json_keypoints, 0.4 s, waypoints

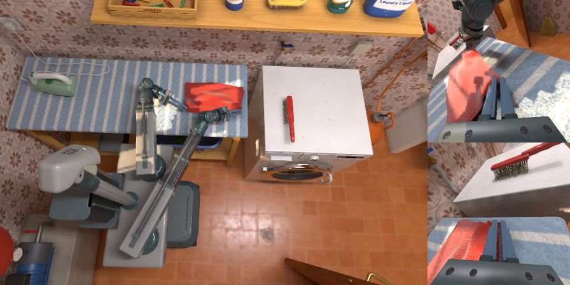R 506 514 38, 77 39 -50, 17 -89 -43, 6. L 195 522 39, 82 -27 -50, -50 -76 -41, 6. Camera 348 -144 1400, 1 33 -95, 100 3 2
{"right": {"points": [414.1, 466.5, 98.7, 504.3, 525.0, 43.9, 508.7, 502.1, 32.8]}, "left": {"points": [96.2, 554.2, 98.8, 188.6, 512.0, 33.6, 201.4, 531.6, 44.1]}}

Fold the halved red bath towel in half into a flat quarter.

{"right": {"points": [415.0, 465.5, 109.8, 504.8, 524.5, 54.8, 509.3, 502.2, 44.0]}, "left": {"points": [97.3, 554.1, 107.7, 190.7, 513.8, 43.3, 200.7, 529.1, 51.3]}}
